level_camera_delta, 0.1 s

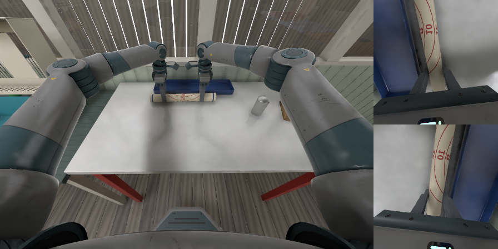R 90 468 629, 0 100 0, -1 0 100, 44. L -134 469 623, 0 100 0, 1 0 -100, 44. Base. Head 0 49. Camera 1331, 0 76 66, 100 0 0

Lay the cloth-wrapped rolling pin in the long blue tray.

R500497500500500500492 L500498499500500500492 B500500500
